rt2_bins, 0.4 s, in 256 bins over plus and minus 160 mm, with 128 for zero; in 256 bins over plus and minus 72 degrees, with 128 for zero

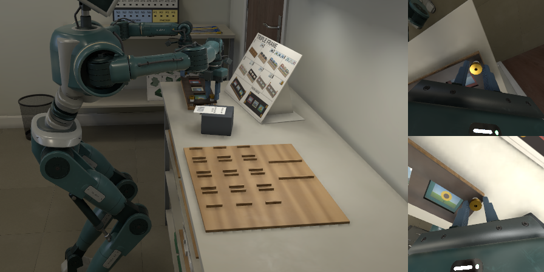R 520 8 857, 0 0 -100, 61 -79 0, 32. L 509 366 857, 0 0 -100, 76 65 0, 32. Base. Camera -161 -1840 1513, 30 87 -39, 95 -32 3

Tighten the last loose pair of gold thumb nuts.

0 128 128 128 128 128 129 212 128 128 128 128 128 129 212 128 128 128
